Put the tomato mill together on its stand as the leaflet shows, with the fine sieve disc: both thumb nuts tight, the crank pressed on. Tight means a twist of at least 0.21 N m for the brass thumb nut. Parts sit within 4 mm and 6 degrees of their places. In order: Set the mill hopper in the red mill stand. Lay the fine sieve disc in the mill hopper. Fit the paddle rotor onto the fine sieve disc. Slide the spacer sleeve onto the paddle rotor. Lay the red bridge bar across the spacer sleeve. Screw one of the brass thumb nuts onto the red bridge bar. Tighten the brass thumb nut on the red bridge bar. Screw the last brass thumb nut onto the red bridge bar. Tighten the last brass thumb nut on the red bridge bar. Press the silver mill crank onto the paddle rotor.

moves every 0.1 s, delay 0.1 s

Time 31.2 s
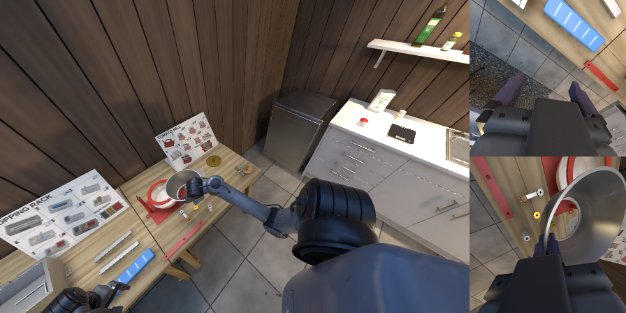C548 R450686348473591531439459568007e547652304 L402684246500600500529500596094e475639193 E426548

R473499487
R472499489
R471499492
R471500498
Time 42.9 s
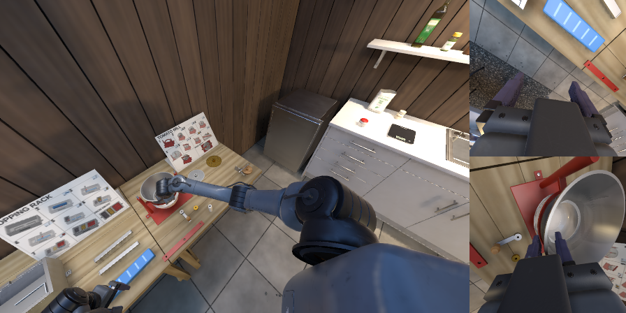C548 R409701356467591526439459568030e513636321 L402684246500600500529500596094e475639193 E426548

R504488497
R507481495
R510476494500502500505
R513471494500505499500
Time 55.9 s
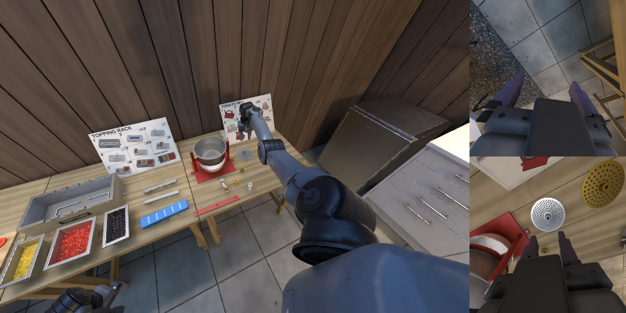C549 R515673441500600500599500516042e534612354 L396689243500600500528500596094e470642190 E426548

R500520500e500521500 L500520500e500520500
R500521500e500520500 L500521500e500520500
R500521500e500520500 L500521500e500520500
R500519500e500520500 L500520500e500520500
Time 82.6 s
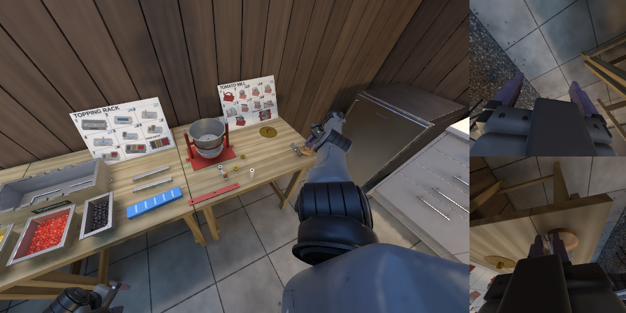C548 R617669427466594500534512407023e591596351 L402685244500600500527500596094e475639191 E426548

hold
R499504499500500500478
hold
hold
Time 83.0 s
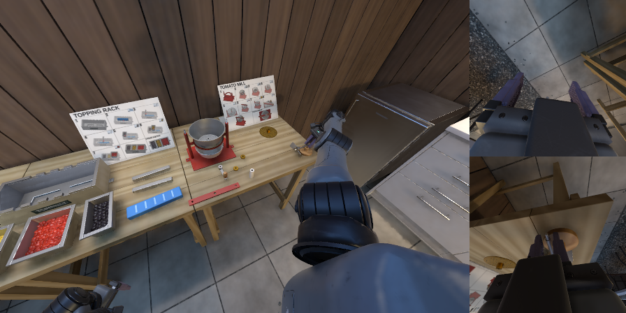C548 R617669427467594499534511407022e591595352 L402685244500600500527500596094e475639191 E426548

L499500499
hold
R499504499
hold
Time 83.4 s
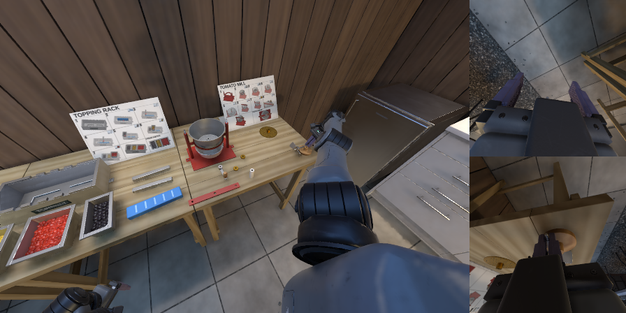C548 R617669427467594499534512407009e591595352 L402685244500600500527500596094e475639191 E426548

hold
hold
hold
hold
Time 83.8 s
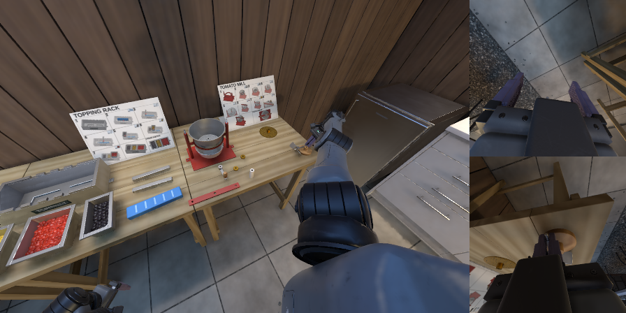C548 R617669427467594499534512407009e591595352 L402685244500600500527500596094e475639191 E426548

hold
hold
R499502499e500505499
R499501499
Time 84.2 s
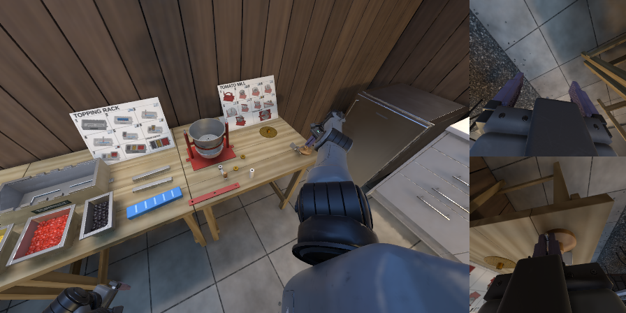C548 R617669427467594500534512407009e591595352 L402685244500600500527500596094e475639191 E426548

R499499499e497508499
R499497499e495510499
R500494499
R500493500
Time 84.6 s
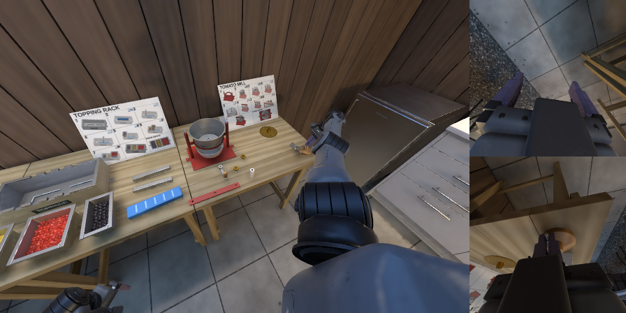C548 R617668427467594500534512407009e590598351 L402685244500600500527500596094e475639191 E426548

R500493500500500501500
R500492500
R500491500
R500492500
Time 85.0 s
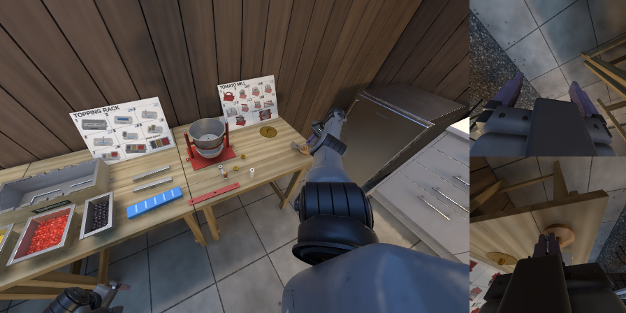C548 R617665427466594500534512407009e589600351 L402685244500600500527500596094e475639191 E426548

R500494500
R500495500
R500495500
R499497500
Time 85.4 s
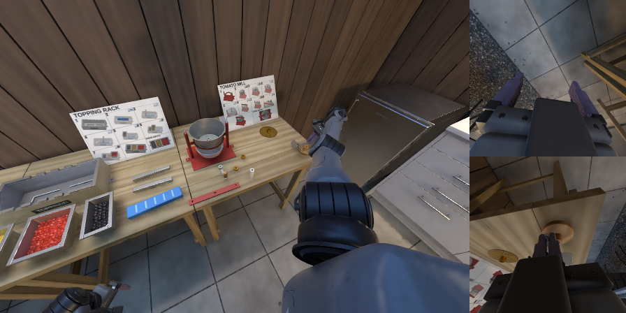C548 R617662427466594500534512407009e588602351 L402685244500600500527500596094e476639191 E426548

R499499500
R500499500
hold
hold
hold
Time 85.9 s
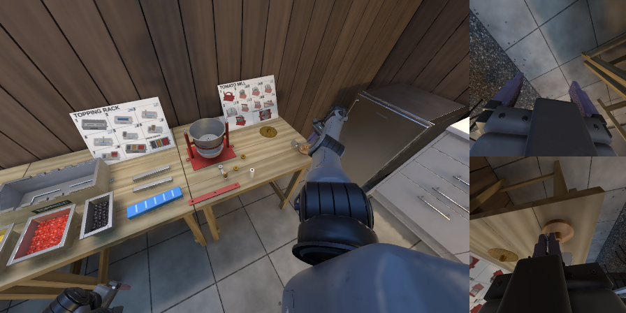C548 R617662427466594500534512407009e588602351 L402685244500600500527500596094e476639191 E426548

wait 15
R500497500 L500497500
R500492500e498494501 L500492500e500493500
R500486500e498486501 L500486500e500486500
R500480501e499481500 L500481501e500481500
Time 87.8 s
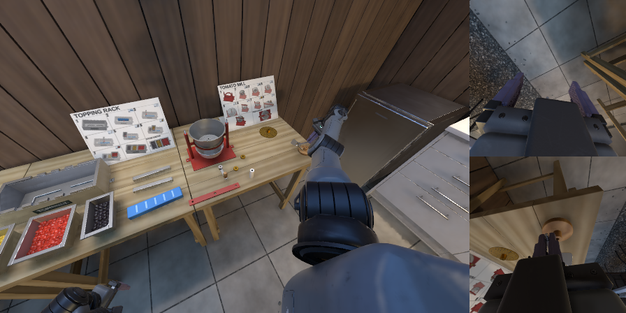C548 R617660427466594500534512407009e587602351 L402683244500600500527500596094e475639191 E426548

R500476500e499481500 L500477501e499480500
R500475500e499481500 L500476500e499480500
R499479500e500481500 L500478500e500481500
R499482500e500481500 L500482500e500481500
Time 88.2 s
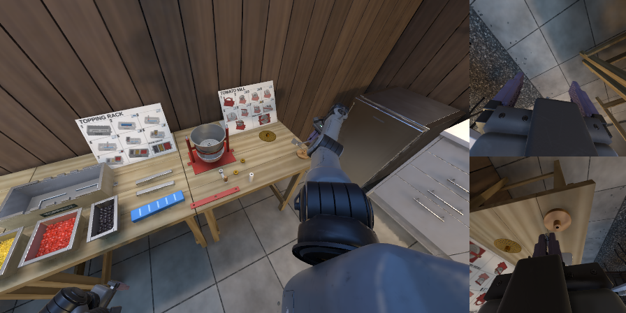C548 R615662420466594500533512406009e584605345 L398685239500600500528500596094e471643186 E426548

R500481500e500481500 L500482500e500481500
R500482500e500481500 L500482500e500481500
R500481500e500481500 L500481500e500481500
R500481500e500481500 L500482500e500481500
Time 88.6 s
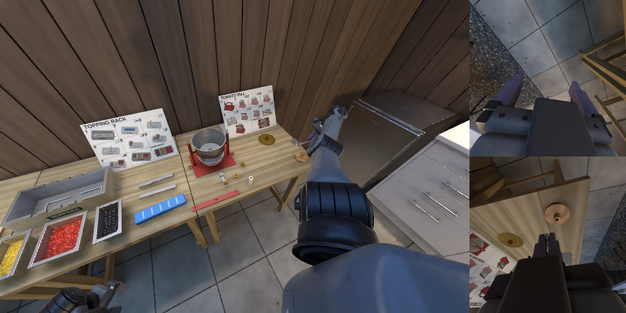C548 R613659425466594500533512406009e581602350 L396682245500600500528500596094e468640191 E426548

R500480500e500481500 L500481500e500481500
R500481500e500481500 L500482500e500481500
R500482500e500481500 L500482500e500481500
R500482500e500481500 L500482500e500481500
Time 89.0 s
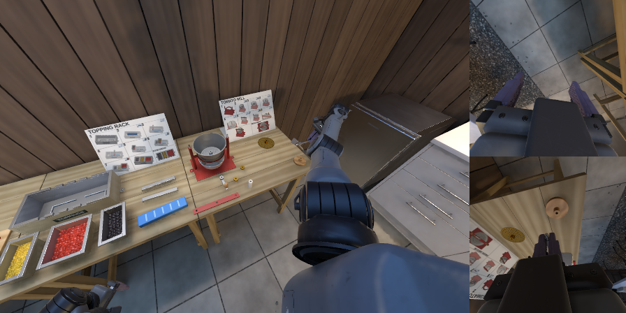C547 R615660429466594500534512407009e584603353 L399683246500600500528500596094e472640193 E426548

R500480500e500481500 L500481501e500481500
R500480500e500481500 L500481501e501481500
R500481500e500481500 L500481500e501481500
R500482500e501481500 L500482500e500481500
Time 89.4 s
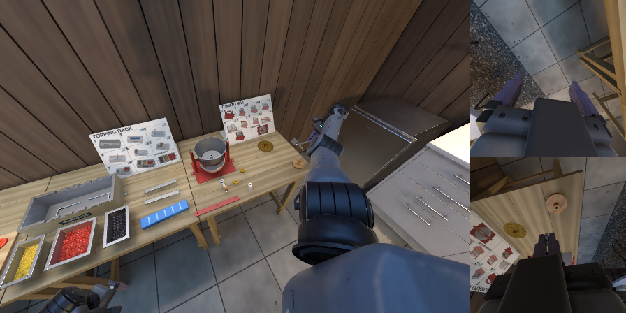C548 R615660429466594500533512406009e583604354 L398683248500600500528500596094e470641195 E426548

R500484500e501481500 L500485500e500481500
R500489500e501482500 L500490500e501483500
R500495500 L500495500
hold
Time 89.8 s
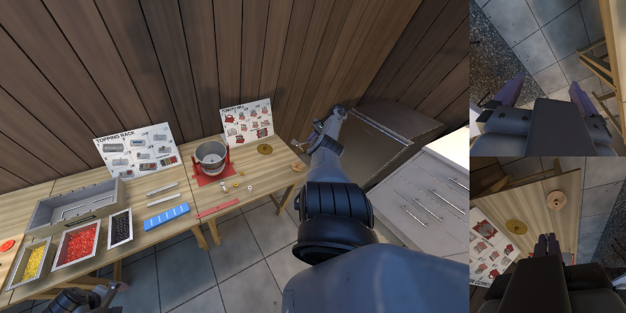C548 R611665425466594500534512407009e580606350 L394688244500600500528500596094e467643191 E426548

hold
hold
hold
hold
hold
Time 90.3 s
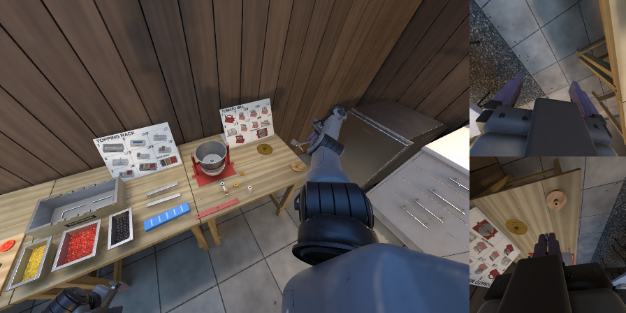C548 R611665425466594500534512407009e580606350 L394688244500600500528500596094e467643191 E426548

Re498496502
Re497493504
Re499490505
Re501486505
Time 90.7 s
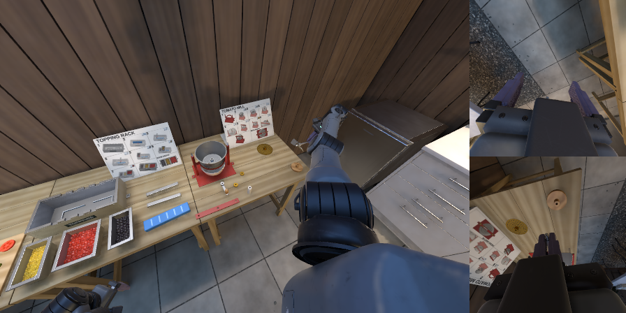C548 R611665425466594500533512407009e579604351 L394688244500600500528500596094e467643191 E426548

Re502482505
Re503480504
Re505479503
R499499500500499500500e504483503
